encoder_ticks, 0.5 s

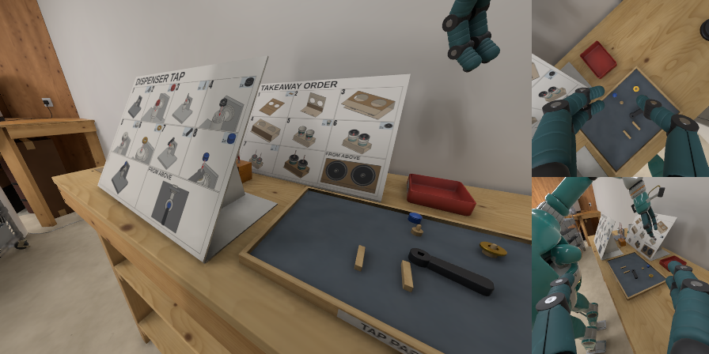R joints 21 61 30 117 133 -84 54, 335 -249 1169, 11 95 -29, 99 -13 -3, 126, tips 0 -75 146, 12 74 147, -12 74 147. L joints 132 56 -101 103 -79 61 -48, 520 61 1116, 41 -15 -90, -50 -86 -9, 44, tips 0 31 145, 12 -30 146, -12 -30 147. Torso joints 472. Base. Head 48 22. Camera 170 69 1061, 62 69 -37, 74 -67 0
2288,2736,2385,3385,3565,1093,2664,126,0,-75,146,12,74,147,-12,74,147,3548,2686,898,3224,1152,2742,1499,44,0,31,145,12,-30,146,-12,-30,147,472,0,0,2048,2593,2297

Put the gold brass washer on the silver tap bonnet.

2288,2736,2385,3385,3565,1093,2664,126,0,-75,146,12,74,147,-12,74,147,3401,2429,887,2922,1303,2837,1391,44,0,31,145,12,-29,146,-12,-30,147,472,0,0,2048,2593,2297
